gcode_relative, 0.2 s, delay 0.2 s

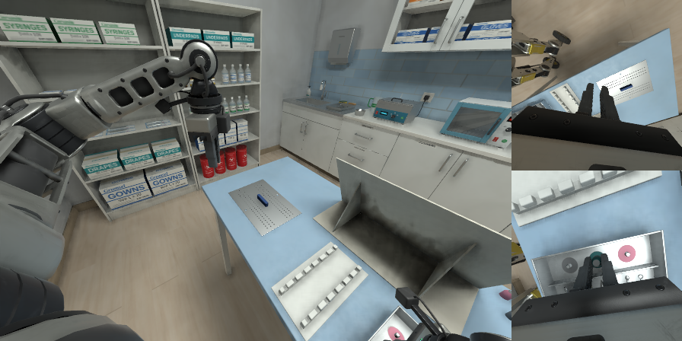R 323 -163 23, 17 25 -95, 83 -55 0, 17. L 401 301 320, 0 0 -100, 94 34 0, 14. Base. Camera 119 41 534, 74 38 -55, 46 -89 0

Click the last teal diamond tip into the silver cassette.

T1 G91 G1 X0.0 Y0.0 Z0.0 A0.0 B0.0 C0.0 S31.9
